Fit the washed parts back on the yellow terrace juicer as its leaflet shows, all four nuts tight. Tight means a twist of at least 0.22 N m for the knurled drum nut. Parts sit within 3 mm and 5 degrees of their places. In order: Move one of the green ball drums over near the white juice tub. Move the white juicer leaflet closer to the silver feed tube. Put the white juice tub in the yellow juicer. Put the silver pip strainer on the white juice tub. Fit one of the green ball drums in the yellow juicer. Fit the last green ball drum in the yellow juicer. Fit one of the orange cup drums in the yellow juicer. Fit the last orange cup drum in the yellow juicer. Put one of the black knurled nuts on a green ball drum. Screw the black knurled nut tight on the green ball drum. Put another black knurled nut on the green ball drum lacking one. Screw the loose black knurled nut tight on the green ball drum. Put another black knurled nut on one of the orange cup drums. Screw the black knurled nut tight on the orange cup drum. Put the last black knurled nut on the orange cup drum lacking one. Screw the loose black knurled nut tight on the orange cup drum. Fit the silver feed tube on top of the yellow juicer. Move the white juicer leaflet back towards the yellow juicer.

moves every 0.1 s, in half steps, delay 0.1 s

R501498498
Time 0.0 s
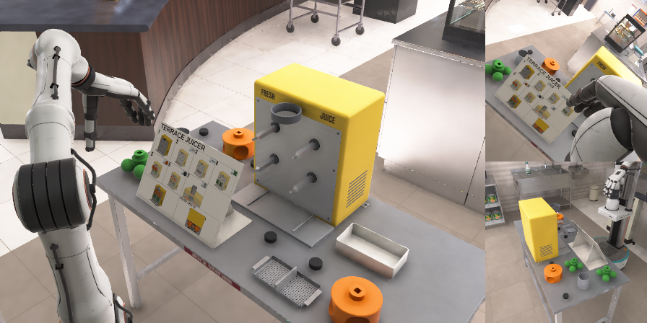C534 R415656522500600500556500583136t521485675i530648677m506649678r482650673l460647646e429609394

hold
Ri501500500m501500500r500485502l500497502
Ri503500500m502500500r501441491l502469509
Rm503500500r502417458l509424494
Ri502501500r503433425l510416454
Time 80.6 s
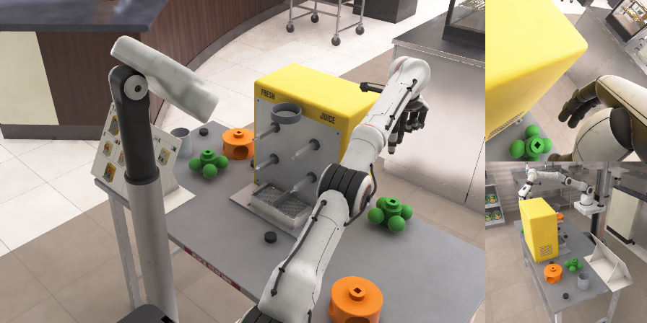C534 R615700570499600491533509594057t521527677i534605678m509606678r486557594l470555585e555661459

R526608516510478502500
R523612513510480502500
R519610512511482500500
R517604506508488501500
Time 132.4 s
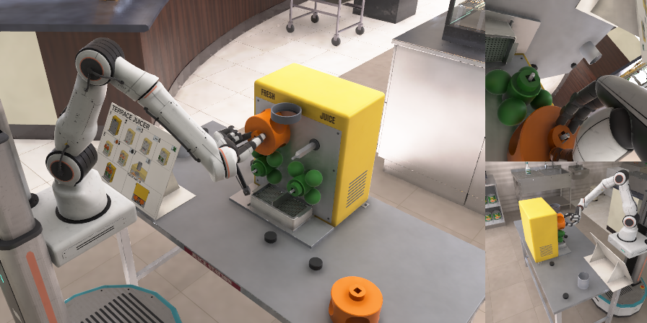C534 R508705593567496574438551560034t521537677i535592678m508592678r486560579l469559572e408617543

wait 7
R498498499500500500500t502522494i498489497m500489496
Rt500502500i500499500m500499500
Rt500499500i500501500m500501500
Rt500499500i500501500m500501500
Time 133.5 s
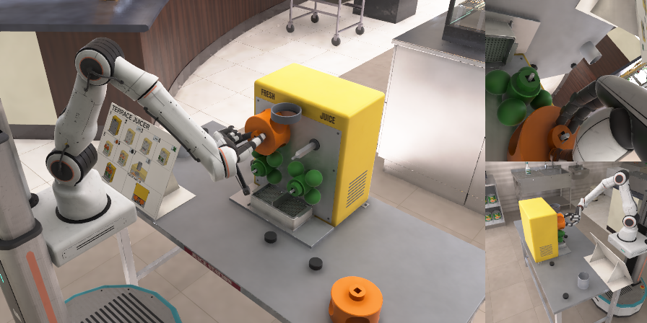C534 R508705593568496574438551560037t522535677i535593678m508593679r486560579l469559572e408617543

Rt500499500i500502500m500502500
Rt500498500i500502500m500502500
Rt500493499i499509499m500509499r500498503l500499502
Rt500491499i499512499m500511499r500497509l501497508
Rt500495500i499509500r500500507l500499506
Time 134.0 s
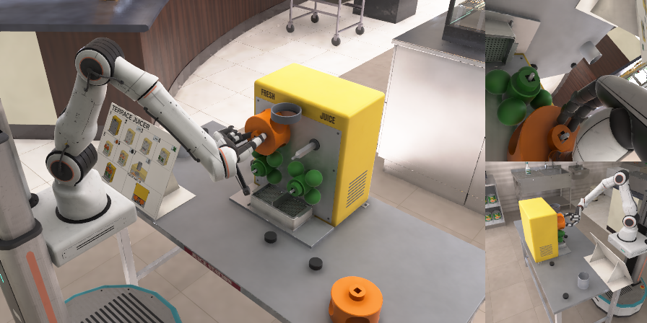C534 R508705592568496574438551560053t522528676i534603678m508602678r486558583l469558575e408617543

Ri499503500m501504500r500499504l500499503
R491500490498500499500m501501500r500500503l501498504
R477500470496498499500t500501500l501498504
R468504445490494494500r500500503l501499504
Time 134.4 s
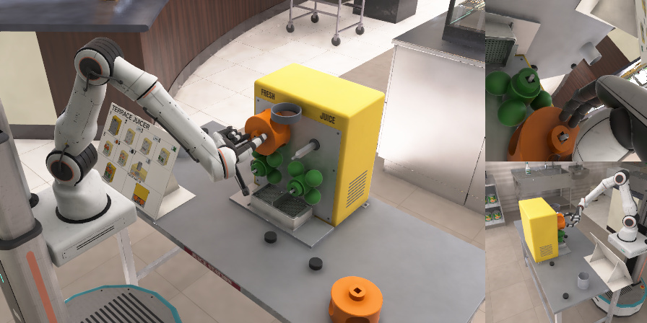C534 R506705590567497574438552559058t521527677i534606678m509606678r486558590l470555582e407617542

R472514423480488486500r500500503
R487522411472484478500r500500503l500500502
R510526414464480476500r500499502
R527528418458478475500
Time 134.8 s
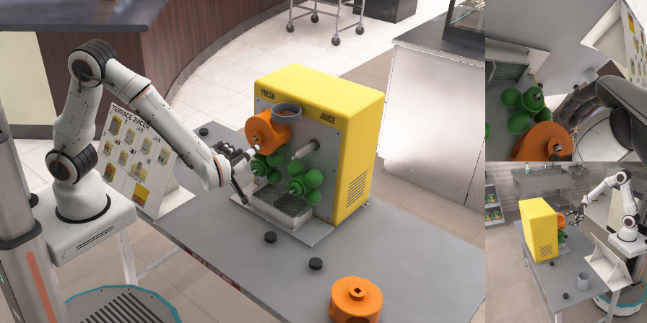C534 R503710572558503581441570540058t521527677i533606678m509606678r486558593l469555584e406617538

R538528418458478475500
R541526415457476473500
R545522417456476475500
R548518420458476475500
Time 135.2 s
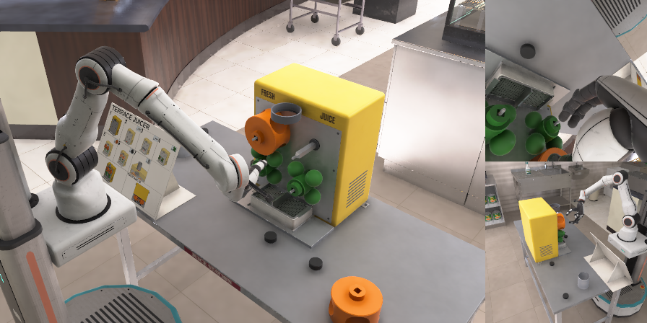C534 R511717554544519588453588505058t521527677i533606678m509606678r486557593l469555584e412621534

R551516423458476475500
R553512424458474475500
R556508427460472476500
R560508429459470478500
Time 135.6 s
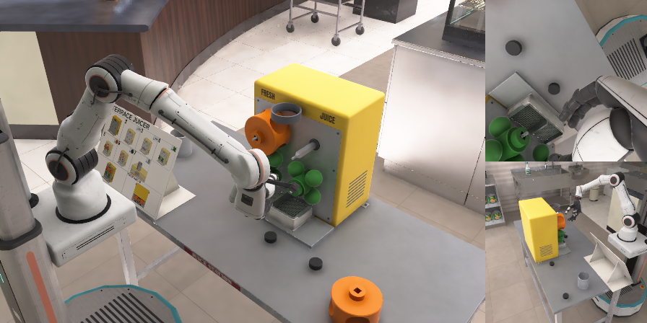C534 R521721538530538587472591470058t521527677i533606678m509606678r486557593l469555584e418625531

R560508433459470478500
R562506434459468478500
R560506438460466480500
R562508440462466483500
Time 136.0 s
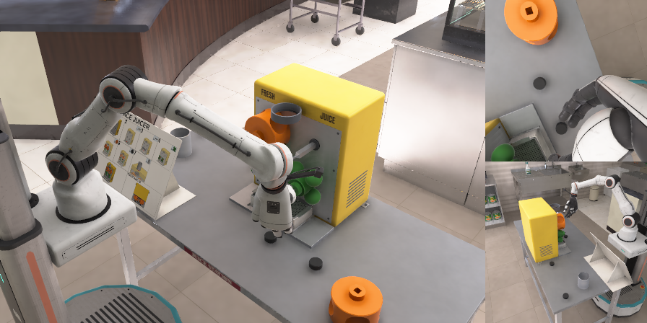C534 R533724523516559579496581441058t521527677i533606678m509606678r486557593l469555584e427632529

R562510440460466482500
R560510439459466484500
R560512438461466485500
R563514436460466487500
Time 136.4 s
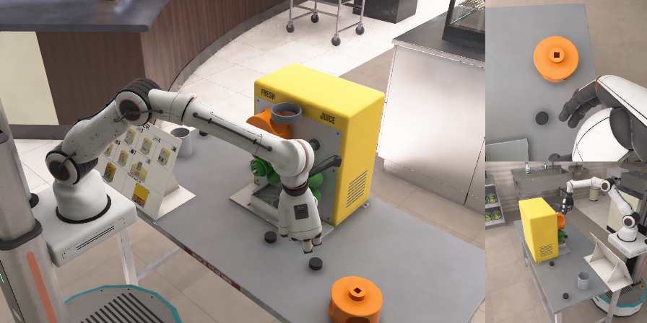C534 R546727508503578562523560423058t521527677i533606678m509606678r486557593l469555584e435641528

R565518433458468488500
R565516433455468489500
R565516433455470489500
R569518432453470488500
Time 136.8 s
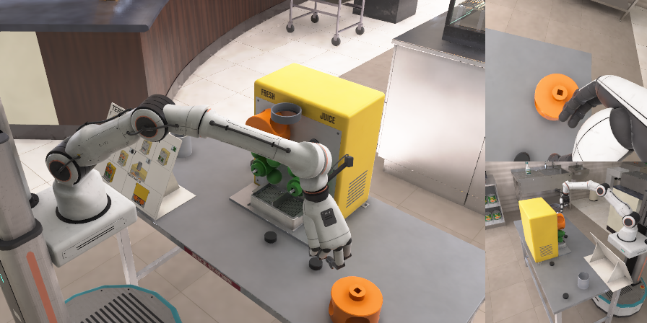C534 R560732492497594535546532417058t521527677i533606678m509606678r486557593l469555584e444653527

R567520438455472489500
R562524445459474490500
R551532457467480492500
R533536474478488491500
